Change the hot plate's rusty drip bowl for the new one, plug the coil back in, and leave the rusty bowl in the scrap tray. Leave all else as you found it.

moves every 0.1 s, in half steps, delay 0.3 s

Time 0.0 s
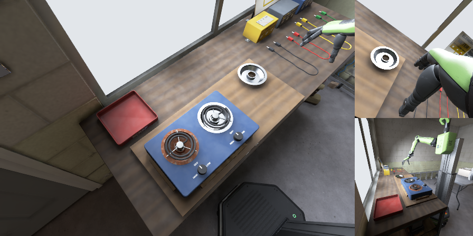C562 R628618384501600498436503577096t515488623i521606624m504606625r487607622e682512347

hold
B500500502
B500500507
B500500515
B500500523
B500500531
R496500499 B500500538
B500500544
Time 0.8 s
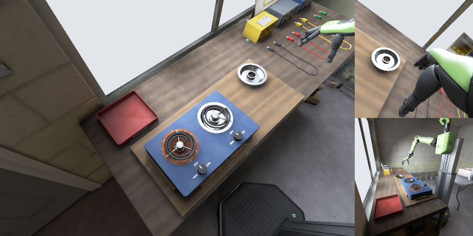C562 R624618384501600498434502575096t515488623i521606624m504606625r487607622e678512349

B500500550
B500500557
B500500563
R498498499 B500500567
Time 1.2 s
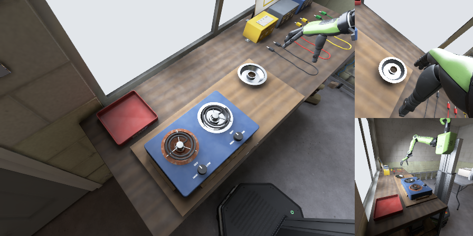C562 R607618382502600498426503567096t515488623i521606624m504606625r487607622e662511354

B500500572
B500500576
B500500580
B500500583
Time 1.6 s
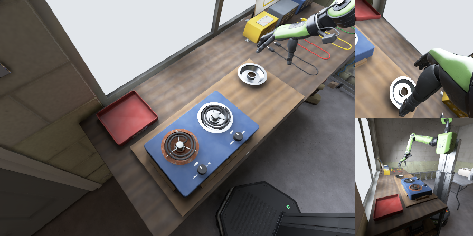C562 R579618376502600498415503552096t515488623i521606624m504606625r487607622e638511359

B500500585
B500500586
B500500587
B500500588
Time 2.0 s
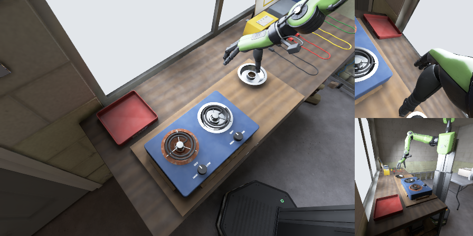C562 R546618361502600499405503531096t515488623i521606624m504606625r487607622e607511358

B500500588
B500500586
B500500584
B500500582
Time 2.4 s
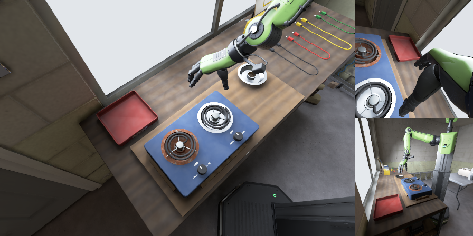C562 R516618337503600499400503506096t515488623i521606624m504606625r487607622e575511349

B500500579
B500500575
B500500570
B500500565
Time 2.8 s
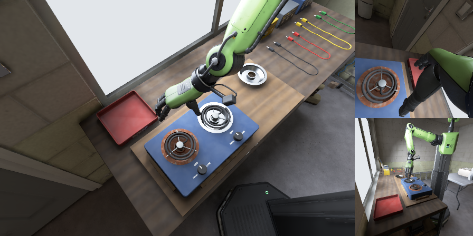C562 R493618307503600500402503482096t515488623i521606624m504606625r487607622e549511334

B500500560
B500500554
R501500502 B500500548
B500500541
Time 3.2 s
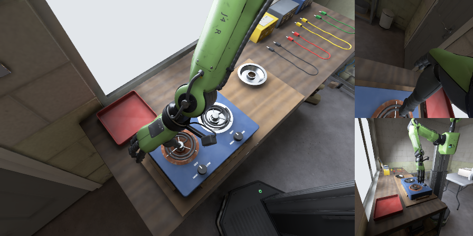C562 R481618279503600501407503463096t515488623i521606624m504606625r487607622e530511317

B500500534
B500500527
B500500520
R501500502 B500500512
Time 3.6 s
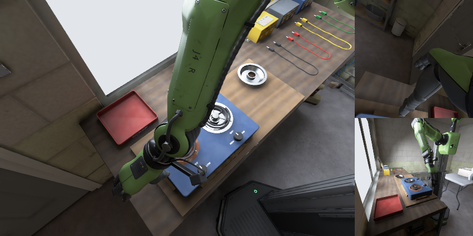C562 R476618259503600501413503451096t515488623i521606624m504606625r487607622e520511305

hold
hold
B500500500
B504500500
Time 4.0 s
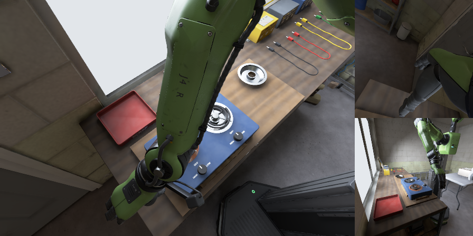C562 R474618252502600501416503446096t515488623i521606624m504606625r487607622e518511301

B514500500
B528500499
B542500499
B552500499
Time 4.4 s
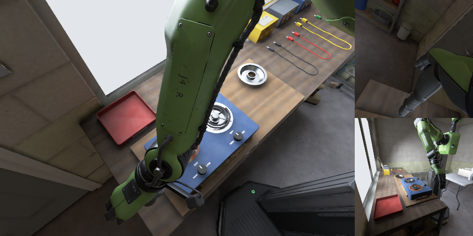C562 R474618252502600501416502446096t515488623i521606624m504606625r487607622e516512300

B560500499
B563500499
B563500499
B559500499
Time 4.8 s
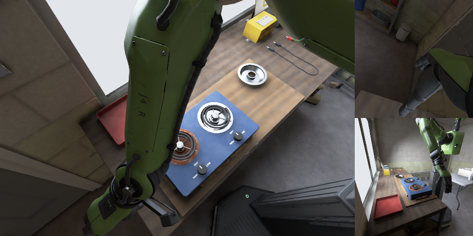C562 R458618242502600501416502446096t515488623i521606624m504606625r487607622e499512289

B551500499
B541500499
B528500500
B514500500
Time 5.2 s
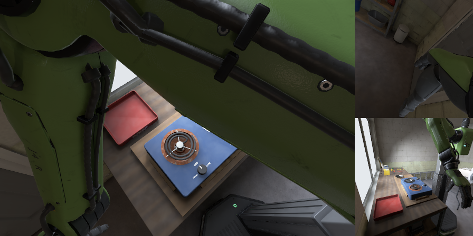C562 R436618229503600501416503447096t515488623i521606624m504606625r487607622e478511276

B503500496
B499500487
B499500475
B500500464
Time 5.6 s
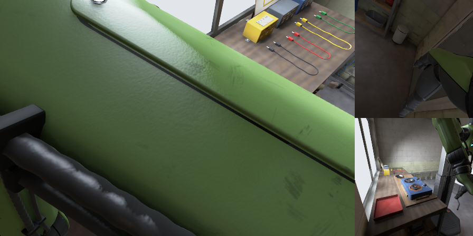C562 R427619223503600501416503447096t515488623i521606624m504606625r487607622e471511272

R498502501 B500500454
R499502502 B500500445
B500500437
B500500430
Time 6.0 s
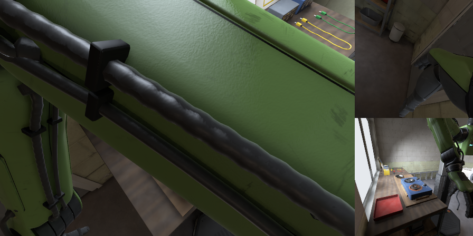C562 R430618234502600501412503452096t515488623i521606624m504606625r487607622e476511279

B500500424
R500500500 B500500420
B500500419
B500500418
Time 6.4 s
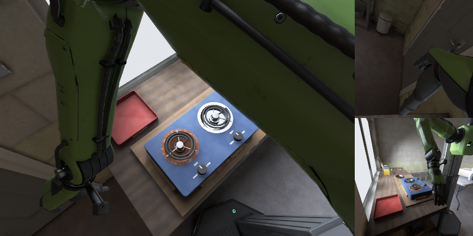C562 R438618260503600500405503468096t515488623i521606624m504606625r487607622e492512296

B500500418
B500500421
B500500425
B500500431
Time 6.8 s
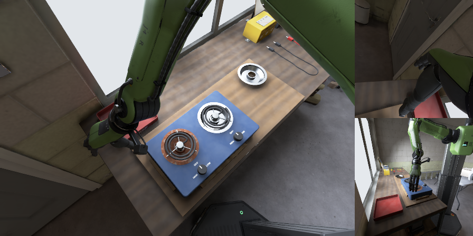C562 R455618291503600500400503491096t515488623i521606624m504606625r487607622e516512315

B500500438
B500500446
B500500455
B500500465
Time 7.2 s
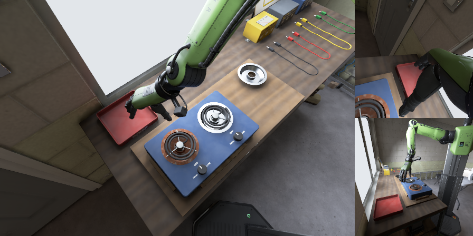C562 R478618317502600499401503513096t515488623i521606624m504606625r487607622e542512326

R497500497 B500500477
B500500488
R497500497
hold
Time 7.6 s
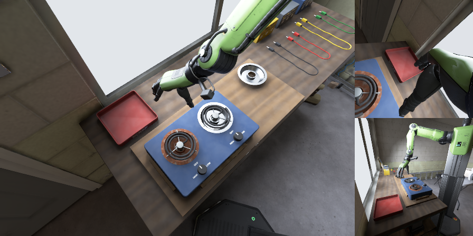C562 R496618330502600499404502528096t515488623i521606624m504606625r487607622e561512330

hold
hold
hold
hold
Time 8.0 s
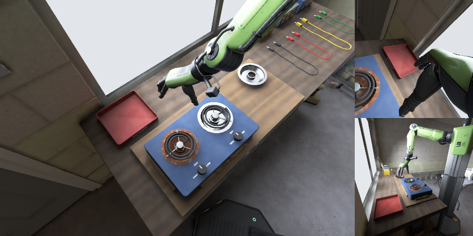C562 R497618331502600499404503529096t515488623i521606624m504606625r487607622e562511330

R501498502
R502496508503502503500
R504494513504504505500
R505492517506506506500
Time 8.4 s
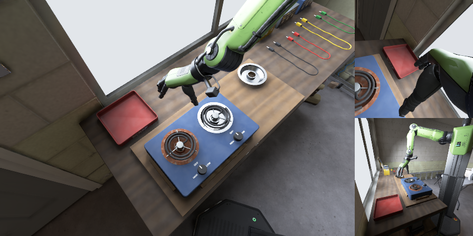C562 R497618331502600499404503529096t515488623i521606624m504606625r487607622e562511330

R508492520507508508500
R510492524509508510500
R513490527510510512500
R515490529512512513500
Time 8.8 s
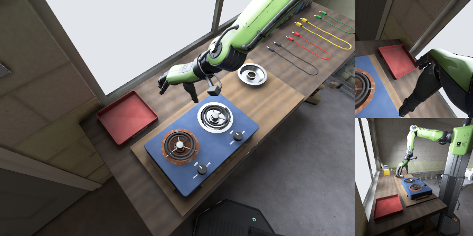C562 R498617334497600503405497532096t515488623i521606624m504606625r487607622e568514331

R519492528512514513500
R521494527512516511500
R521496527512518511500
R522498523514518510500
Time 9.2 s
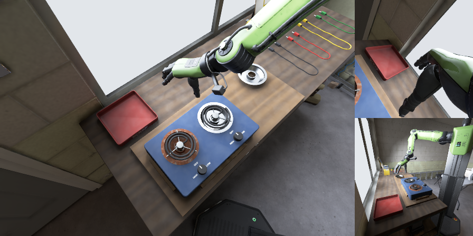C562 R500615341489599511409486539096t515488623i521606624m504606625r487607622e581521332

R524502518513520509500
R526508511511522507500
R525512505508522506500
R520516498506522505500
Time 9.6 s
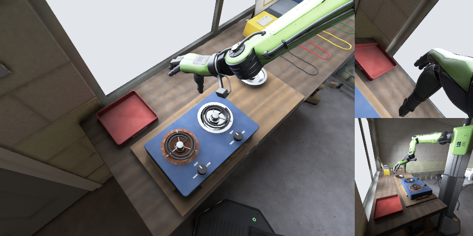C562 R505614346484596522417475550096t515488623i521606624m504606625r487607622e594534331

R515520489502520501500
R513522479500520500500
R508524472498518499500
R503524463495516497500
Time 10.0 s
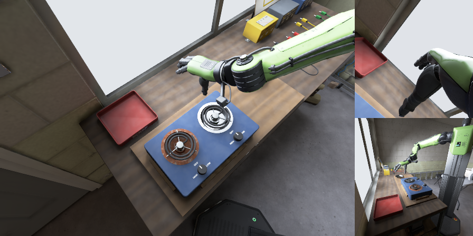C562 R510618346486595528426471561096t515488623i521606624m504606625r487607622e605554324

R497526455493516496500
R490524449490514495500
R487522443488510493500
R481518439488506493500
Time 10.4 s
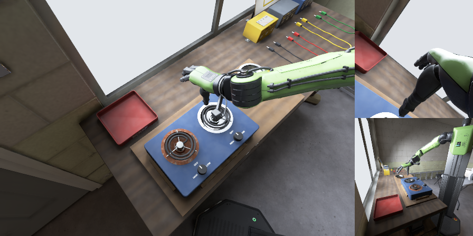C562 R511623339491596526434475571096t515488623i521606624m504606625r487607622e607575313

R478516436486504494500
R476514434484502495500
R476510434484500496500
R474504437486498496500
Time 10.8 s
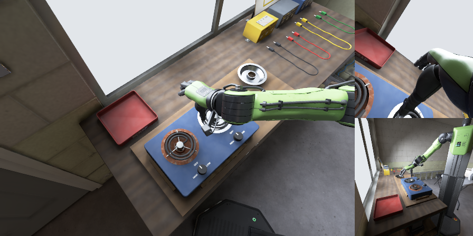C562 R508627328496598519437483576096t515488623i521606624m504606625r487607622e603589303

R475502441486496496500
R475500445486496496500
R478498450489496497500
R481496458491494499500
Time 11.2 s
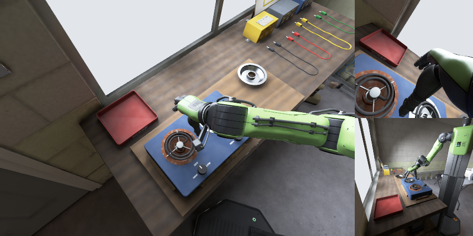C562 R503628315499600508436493577096t515488623i521606624m504606625r487607622e594601291

R485498465493496498500
R488496474494496500500
R493498483496498499500
R495500491
